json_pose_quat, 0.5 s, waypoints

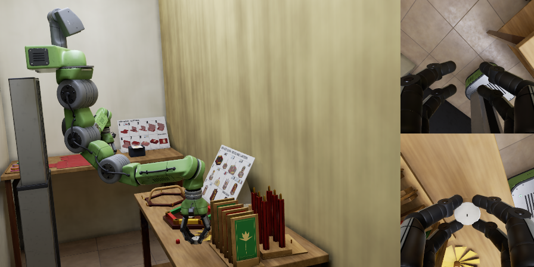R 429 -463 78, 1 0 -100, -92 39 -1, 11, tips 19 -13 146, 18 15 146, -18 14 146, -18 -13 146. L 222 592 201, -1 0 -100, 71 -71 0, 30, tips 18 23 147, 18 -23 147, -18 -23 147, -18 23 147. Base. Camera 54 -1760 642, 30 94 -14, 95 -31 -6
{"right": {"position": [0.429, -0.463, 0.078], "rotation": [0.003, -0.552, 0.834, -0.001], "gripper": 0.011, "thumb": [0.019, -0.013, 0.146], "index": [0.018, 0.015, 0.146], "middle": [-0.018, 0.014, 0.146], "ring": [-0.018, -0.013, 0.146]}, "left": {"position": [0.222, 0.592, 0.201], "rotation": [0.000, 0.924, 0.382, -0.003], "gripper": 0.030, "thumb": [0.018, 0.023, 0.147], "index": [0.018, -0.023, 0.147], "middle": [-0.018, -0.023, 0.147], "ring": [-0.018, 0.023, 0.147]}, "base": [0.000, 0.000, 0.000]}

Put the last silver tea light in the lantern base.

{"right": {"position": [0.448, -0.339, 0.094], "rotation": [0.010, -0.756, 0.654, 0.015], "gripper": 0.000, "thumb": [0.018, -0.006, 0.143], "index": [0.018, 0.003, 0.142], "middle": [-0.018, 0.004, 0.142], "ring": [-0.018, -0.003, 0.142]}, "left": {"position": [0.223, 0.592, 0.201], "index": [0.018, -0.023, 0.146], "middle": [-0.018, -0.023, 0.146], "ring": [-0.018, 0.023, 0.146]}}
